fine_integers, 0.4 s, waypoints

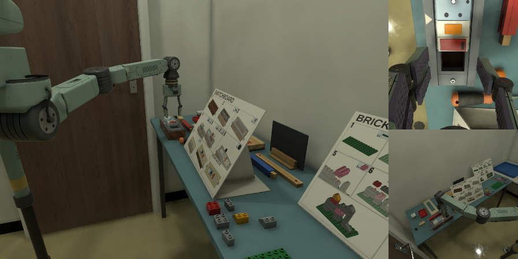R 702 483 879, 0 0 -100, 100 2 0, 58. Base. Camera 463 -674 1184, 28 91 -32, 96 -29 -1
70180,48333,87873,22028,22385,58,5799,0,0,0

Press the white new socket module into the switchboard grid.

70166,48335,87849,22046,22372,23,5801,408,637,-1
